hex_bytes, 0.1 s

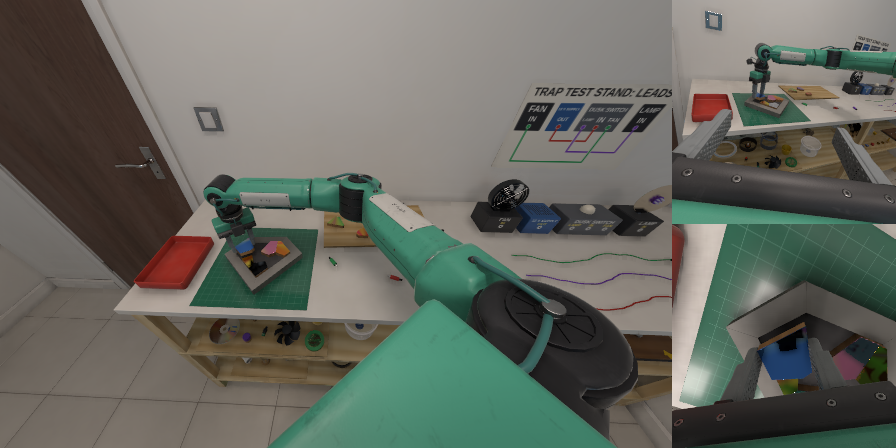R -307 540 516, 0 100 0, 83 0 55, 51. L -499 320 -77, 46 7 89, 89 -2 -46, 110. Base. Head -37 41. Camera 1453, 0 66 75, 100 0 0

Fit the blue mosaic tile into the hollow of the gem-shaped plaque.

7FF8048177FF7FE7F1A16800800800800800800000800800800800800
